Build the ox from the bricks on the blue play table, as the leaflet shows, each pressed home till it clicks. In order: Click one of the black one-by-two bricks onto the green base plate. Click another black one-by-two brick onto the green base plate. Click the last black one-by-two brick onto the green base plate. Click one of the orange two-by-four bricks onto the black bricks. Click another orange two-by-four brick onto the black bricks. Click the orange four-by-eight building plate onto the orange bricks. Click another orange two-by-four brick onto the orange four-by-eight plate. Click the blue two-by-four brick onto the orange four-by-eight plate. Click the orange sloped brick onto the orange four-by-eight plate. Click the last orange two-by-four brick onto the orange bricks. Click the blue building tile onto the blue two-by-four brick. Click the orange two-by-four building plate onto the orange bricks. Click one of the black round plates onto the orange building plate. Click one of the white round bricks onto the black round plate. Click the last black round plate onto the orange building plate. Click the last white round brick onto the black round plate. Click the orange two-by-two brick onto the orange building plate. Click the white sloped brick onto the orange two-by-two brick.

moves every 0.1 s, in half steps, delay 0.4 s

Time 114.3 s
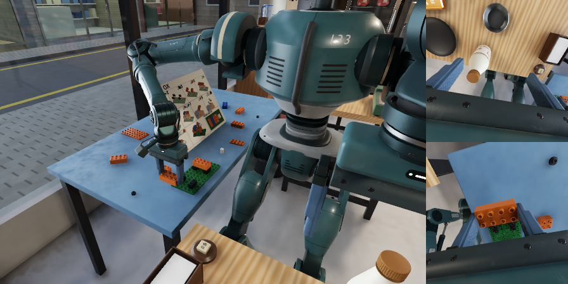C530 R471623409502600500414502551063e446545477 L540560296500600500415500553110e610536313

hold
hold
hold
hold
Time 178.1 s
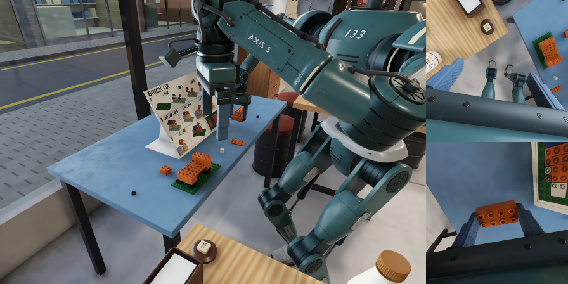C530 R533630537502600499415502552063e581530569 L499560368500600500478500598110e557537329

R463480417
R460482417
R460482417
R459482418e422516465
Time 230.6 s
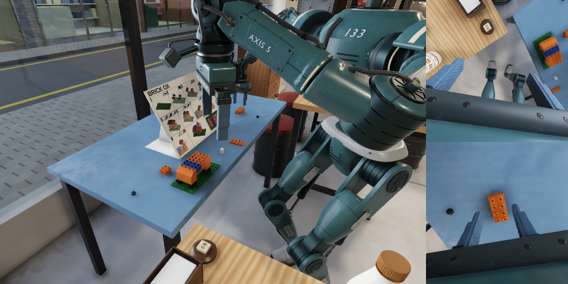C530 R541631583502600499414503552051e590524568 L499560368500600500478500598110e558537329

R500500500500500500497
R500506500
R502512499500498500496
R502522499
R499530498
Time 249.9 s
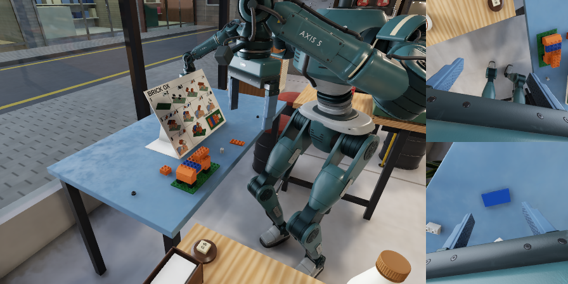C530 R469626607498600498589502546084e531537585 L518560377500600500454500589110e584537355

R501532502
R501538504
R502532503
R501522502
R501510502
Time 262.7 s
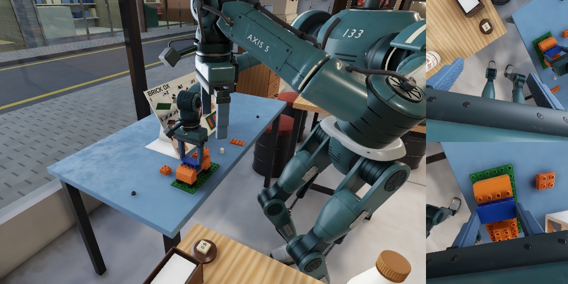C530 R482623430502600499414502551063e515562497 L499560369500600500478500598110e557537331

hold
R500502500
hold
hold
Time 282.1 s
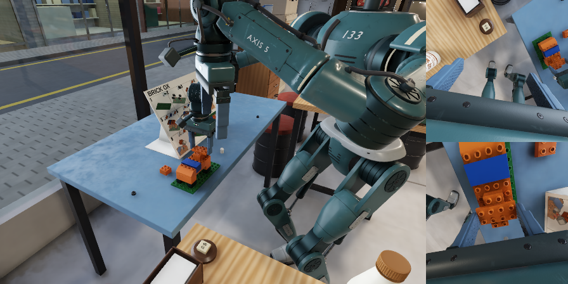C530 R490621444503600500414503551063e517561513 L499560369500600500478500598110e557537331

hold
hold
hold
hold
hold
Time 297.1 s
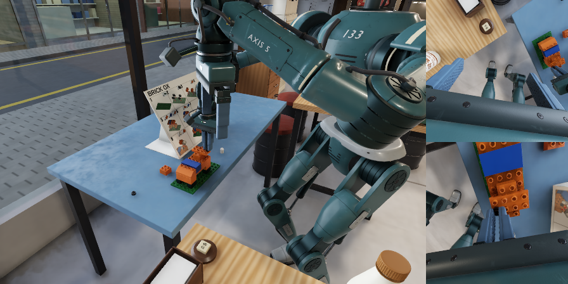C530 R497618442502600499414502552008e518562514 L499560369500600500478500598110e557537331

R500496500
hold
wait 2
R500502500
R501502502500500500514
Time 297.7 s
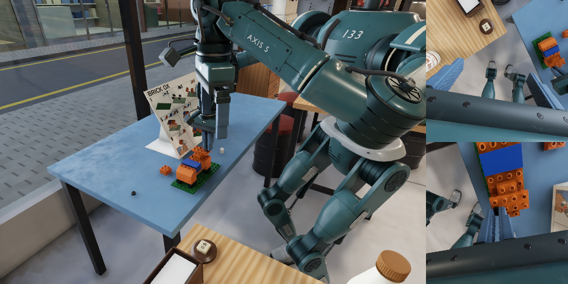C530 R497618442502600499414503552008e518562514 L499560369500600500478500598110e557537331

R501502502500500500507
hold
hold
hold
hold
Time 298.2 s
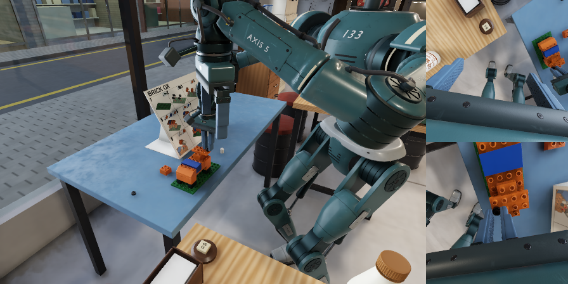C530 R497618442502600499414502552016e518562514 L499560369500600500478500598110e557537331

R503490508500500500503
R506478518500500500509
R513470536
R523474553501498502503
R531488569
R535506577
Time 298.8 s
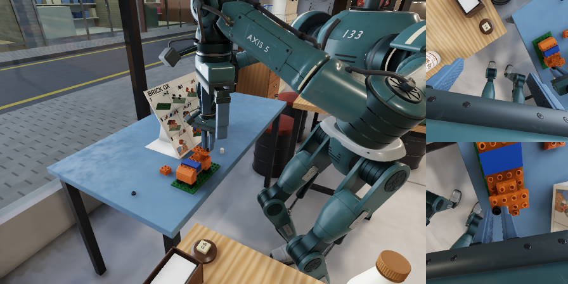C530 R497617443502600499414502552023e518561516 L499560369500600500478500598110e557537331

R533526578
R531540572
R529552563
R526560556
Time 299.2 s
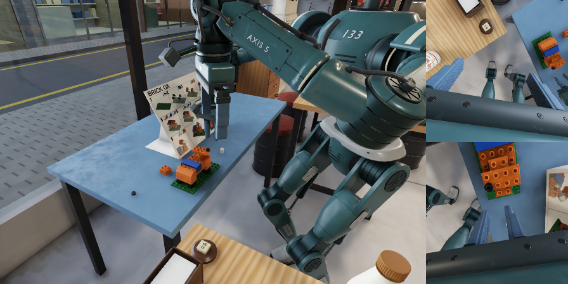C530 R502613453501600499414501551027e521559526 L499560369500600500478500598110e557537331

R519560544
R512556531
R505542516
R503530508
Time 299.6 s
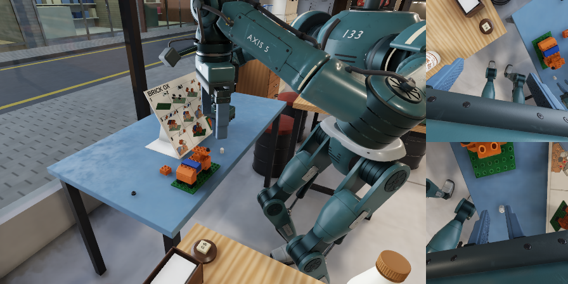C530 R509622470501600500414501551027e532559541 L499560369500600500478500598110e557537331

R502516503
hold
hold
hold
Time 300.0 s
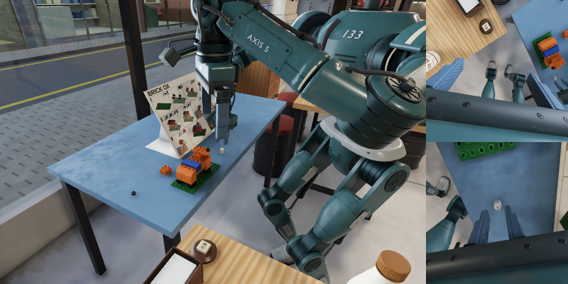C530 R511632476502600500414502551027e535561544 L499560369500600500478500598110e557537331

hold
hold
R497498500
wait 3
R500506500
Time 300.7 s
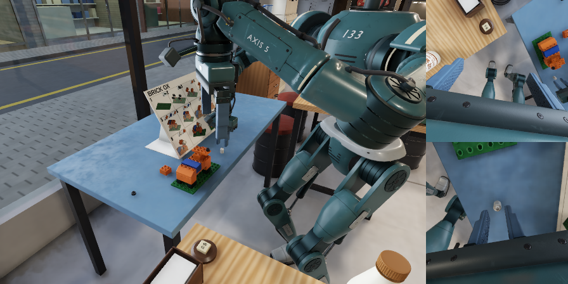C530 R511634476502600500414502551027e536561544 L499560369500600500478500598110e557537331

R501514502
R502524503499500498500
R502530503
R502530503
R501526502
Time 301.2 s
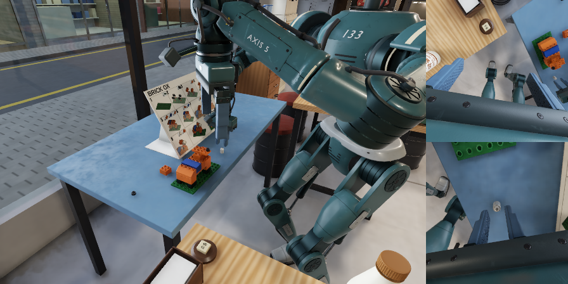C530 R511634476502600500414502551027e536562543 L499560369500600500478500598110e557537331

R500520500
R502514499
hold
R500502500
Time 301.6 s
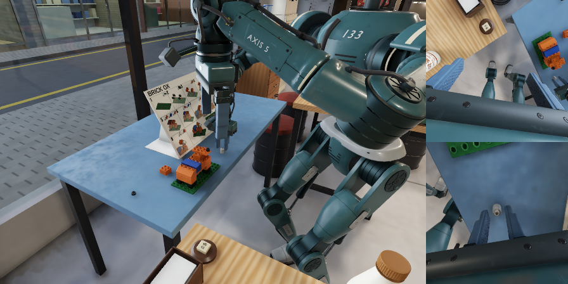C530 R512640476502600499414502551027e536564543 L499560369500600500478500598110e557537331

hold
hold
R500500500500500500473
hold
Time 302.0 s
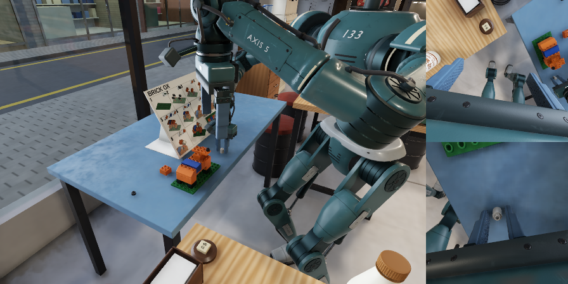C530 R512643476502600499414502551027e536565542 L499560369500600500478500598110e557537331

hold
hold
hold
hold
hold
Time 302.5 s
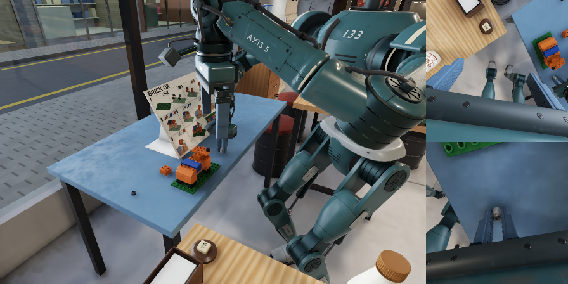C530 R512643476502600499414502551015e536565542 L499560369500600500478500598110e557537331

hold
R500486500
R499470498
R497448492e490476503
R493432485
R486422473
R481422459502500499500
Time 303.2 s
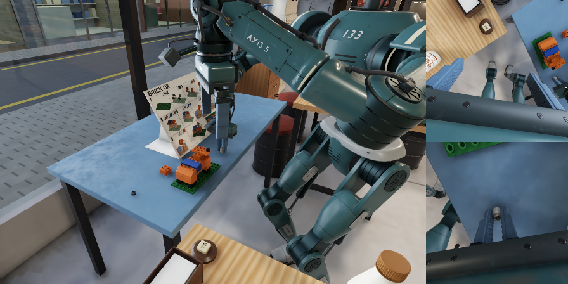C530 R512640476502600499414502551014e536564543 L499560369500600500478500598110e557537331

R475428446
R474434437
R469446431
R465458426
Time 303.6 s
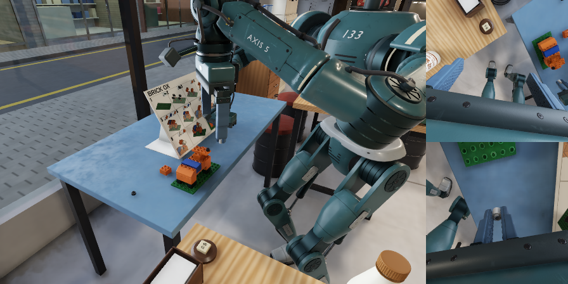C530 R510626472502600499414502551014e534560543 L499560369500600500478500598110e557537331

R464476421500502500500
R464492421
R469508431
R475520446
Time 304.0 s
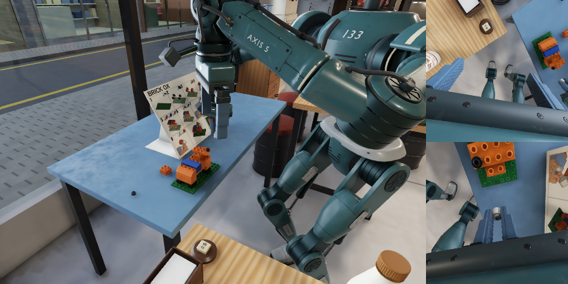C530 R504613459503600500414502551014e525558532 L499560369500600500478500598110e557537331

R483522462
R490518477
R494510489
hold
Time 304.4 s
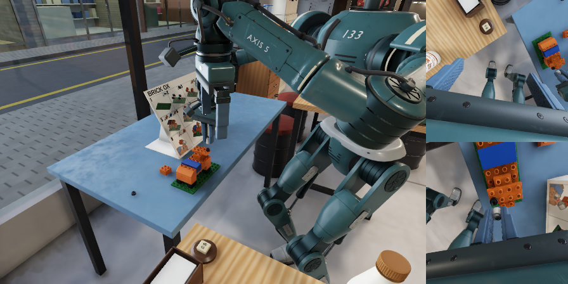C530 R496613442503600500415502552014e517560514 L499560369500600500478500598110e557537331

hold
hold
hold
hold
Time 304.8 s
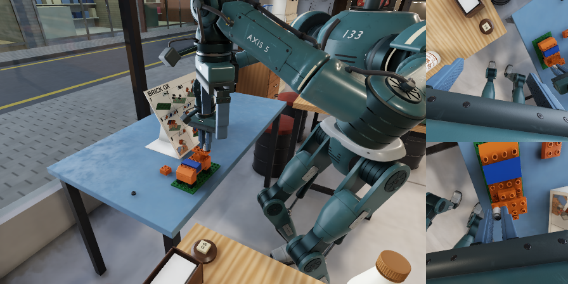C530 R494616439502600500414502552014e517561510 L499560369500600500478500598110e557537331

R500502497
R500504497
R502504499
R500504500
R500504500
hold
R500502500
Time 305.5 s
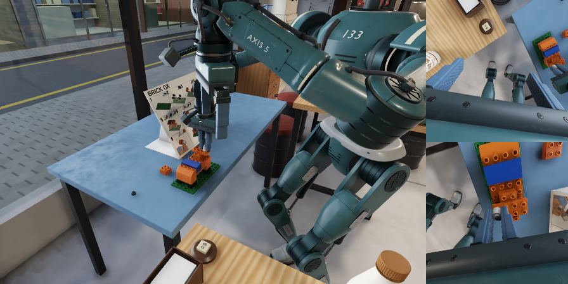C530 R495616439502600500415502552014e517561510 L499560369500600500478500598110e557537331

hold
hold
hold
hold
R500502500
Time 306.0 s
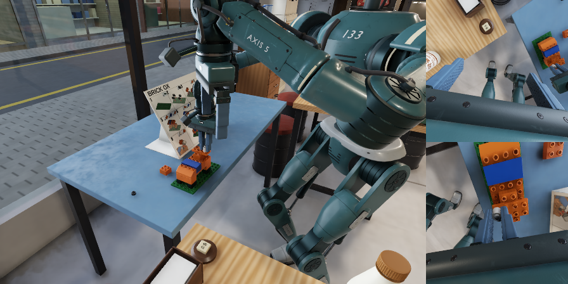C530 R495617439502600500415502552014e517562510 L499560369500600500478500598110e557537331

R500504500
R500504500
hold
R500502500
R500504500
R500504500
R500506500
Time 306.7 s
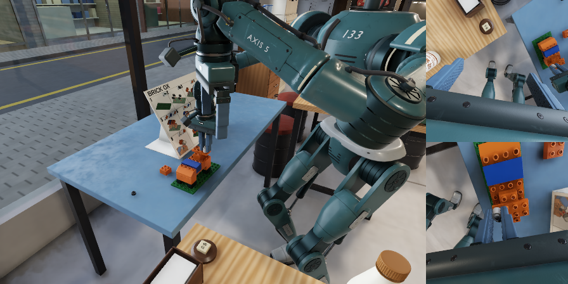C530 R495618439502600500415502552014e517562510 L499560369500600500478500598110e557537331

R500508500
R500510500
R500510500
R500508500
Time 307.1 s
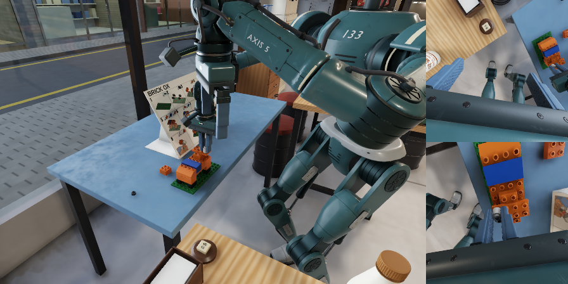C530 R495618439502600500415502552014e517562510 L499560369500600500478500598110e557537331

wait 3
R500506500
R499504498
R499502498
R500500500
R500498500
hold
hold
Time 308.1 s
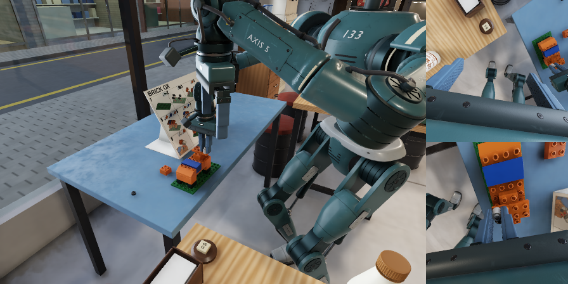C530 R495619438502600500415502552014e517562510 L499560369500600500478500598110e557537331

hold
R500496500
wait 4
R500502500500500500514
R500502500500500500510
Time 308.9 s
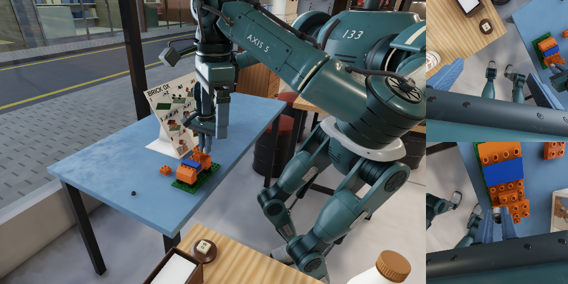C530 R495618438502600500415502552014e517562510 L499560369500600500478500598110e557537331

hold
hold
hold
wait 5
R500490500
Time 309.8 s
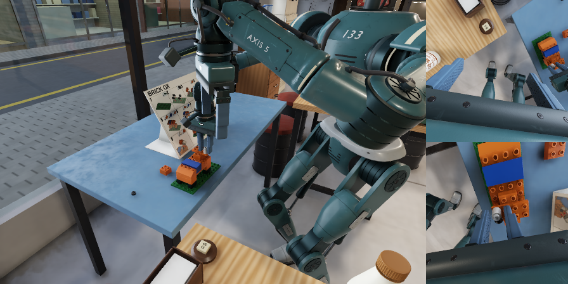C530 R495618438502600500415502552024e517562510 L499560369500600500478500598110e557537331

R499478498
R492462493498498501500
R484454490498496501503
R470456481500492500500
R458464472500490500495
R457474470500492500500
R462484477501494502500
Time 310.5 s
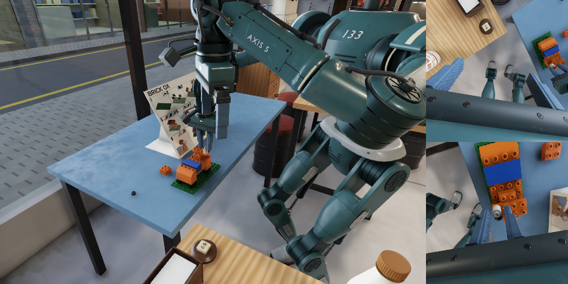C530 R494613438502600499414502551025e516559509 L499560369500600500478500598110e557537331

R471492482501494502500
R481496489500496500500
R491498495
hold
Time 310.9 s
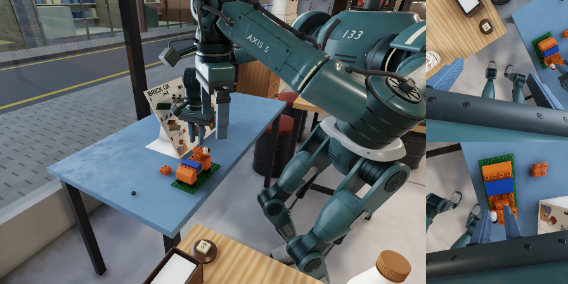C530 R485606432502600499411502546022e513555501 L499560369500600500478500598110e557537331

hold
hold
hold
B500499501
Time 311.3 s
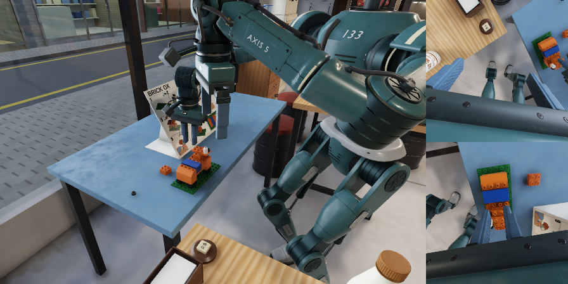C530 R482605430502600499410502544022e513555499 L499560369500600500478500598110e557537331

R500500503 B500499503
R499500506 B499499504
R499500506500502500500 B499498505
R499500506500504500500 B499498506
R497500510 B499497507
R499502511500504500500 B499497508
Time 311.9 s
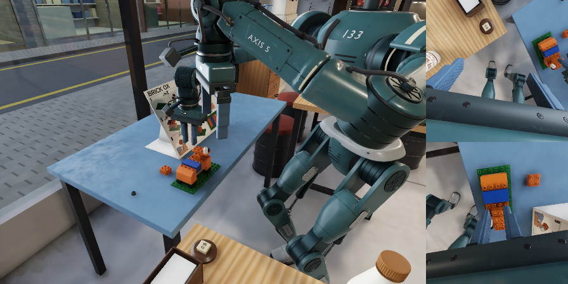C530 R482605430502600499410502543022e512554499 L499560369500600500477500597110e558537331

R499500511500504500500 B499497510
R497500512500504500500 B499497511
R497500512500504500500 B499496512
R497500515500506500500 B499495513
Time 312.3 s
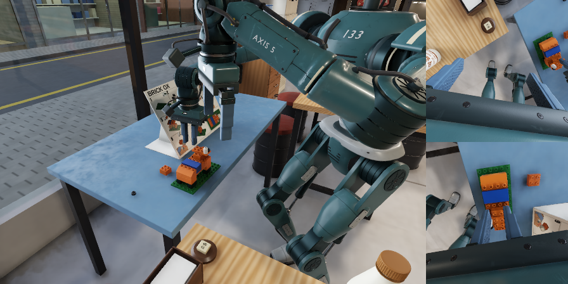C530 R482605431502600499410502544022e512555499 L501560368500600500476500597110e560537331

R496500518500506500500 B498495514
R498500517500506500500 B498495515
R499500518500506500500 B498494517
R496500521500508500500 B498494518
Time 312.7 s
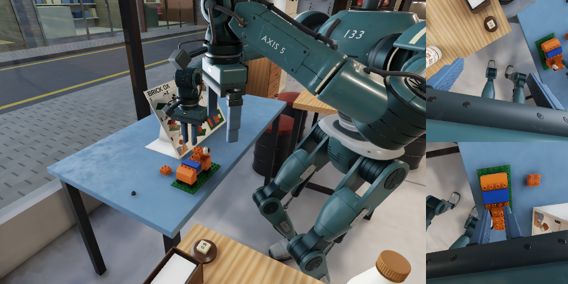C530 R482605431502600499410502544022e510555500 L504560366500600500472500596110e564537331

R496502521500508500500 B498494518
R497500522500508500500 B498493519
R497500522500508500500 B498493520
R496500524500508500500 B497493521
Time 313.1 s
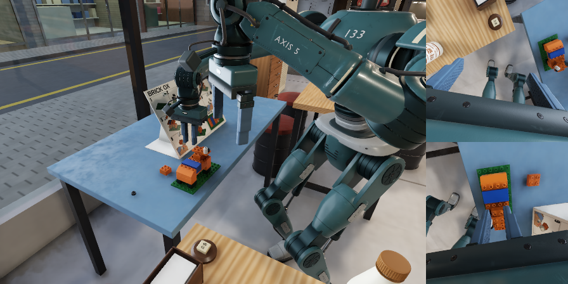C530 R482605431502600499410502544022e507555501 L508560363500600500467500595110e570537331

R496500524500508500500 B497493521
R497498525500510500500 B497492522
R494500528500510500500 B498492523
R495500526500510500500 B498492523
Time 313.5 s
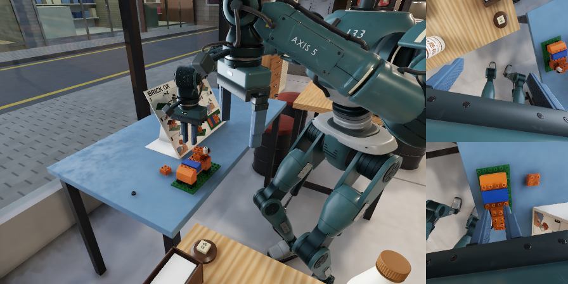C530 R482605431502600499410502544022e504555502 L512560360500600500462500593110e576537332

R495500526502510499500 B497492524
R497500528502510499500 B497492524
R495500529500510500500 B497491525
R495502529500510500500 B497491525
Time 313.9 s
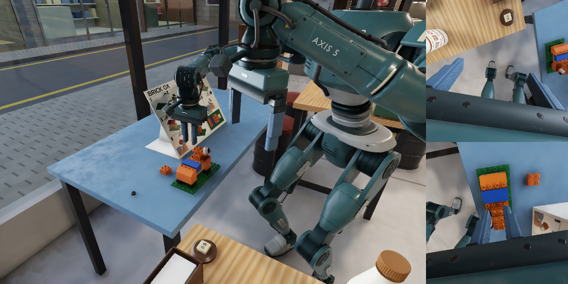C530 R482605431501600499410502544022e502555503 L517560357499600500457500590110e582537333

R495502529500510500500 B497491525
R497500528500510500500 B497491525
R495498529500510500500 B497491526
R495500529500510500500 B497491526
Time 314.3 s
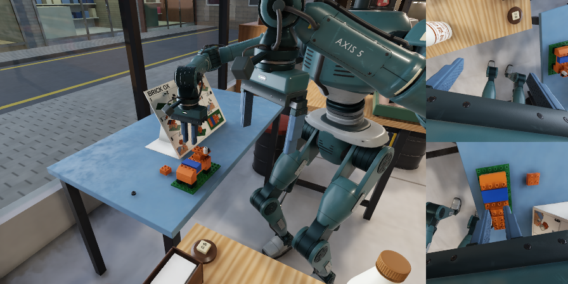C530 R482605431502600499411502545022e497555505 L525560354500600500450500586110e592537335

R495500529500510500500 B497491526
R495500529500510500500 B497491526
R495500529500510500500 B497491526
R497500528500510500500 B497491525
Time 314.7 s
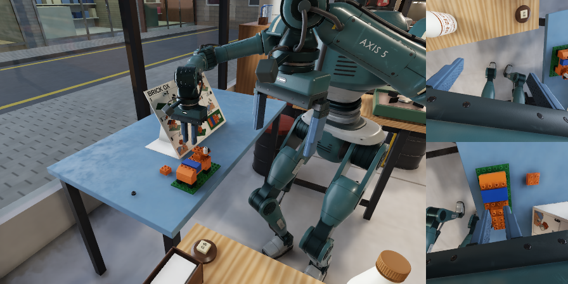C530 R482605431502600499410502544022e494554505 L531560352499600500444500583110e598537337

R495500529500510500500 B497492525
R495500529500510500500 B497492525
R497500528500510500500 B497492525
R497500528502510499500 B498491524
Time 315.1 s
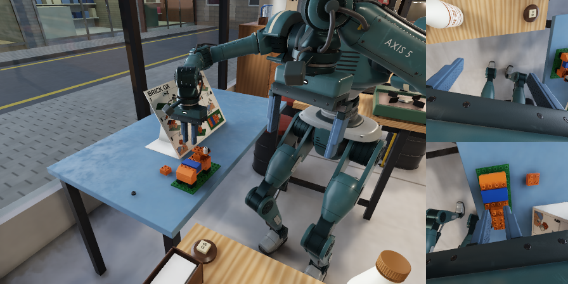C530 R482605431502600499410502544022e489554506 L539560350499600500437500578110e608537341

R497500528502510499500 B498491524
R494500528500510500500 B497492523
R497500525500510500500 B497492523
R497500525500510500500 B497492522
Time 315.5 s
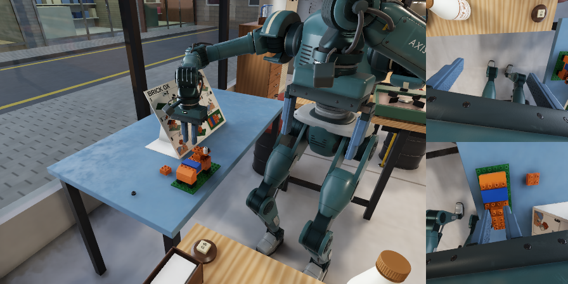C530 R482605431502600499410502544022e485553506 L546560348499600500432500573110e616537344

R496502524500508500500 B498493522
R496502524500508500500 B498493521
R497500522500508500500 B498493520
R497500522500508500500 B497493519
